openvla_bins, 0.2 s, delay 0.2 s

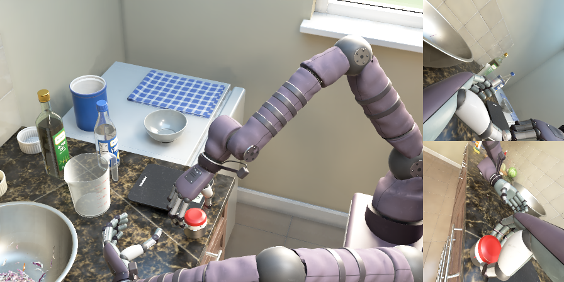R -44 201 1402, -3 78 63, -79 37 -49, 54, tips 15 8 140, 21 78 141, 4 76 141, -12 69 136, -27 72 121. L -174 208 1299, 43 -55 71, 90 29 -32, 83, tips 15 7 140, 21 -91 141, 4 -92 141, -12 -92 136, -27 -95 121. Camera 2008, 3 -78 -63

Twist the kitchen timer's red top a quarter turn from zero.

112 97 133 128 128 128 88 127 124 130 127 131 129 127 130 129 128 128 128 128 128 128 144 108 154 128 128 128 187 128 128 128 128 128 128 128 128 128 128 128 128 128 128 128
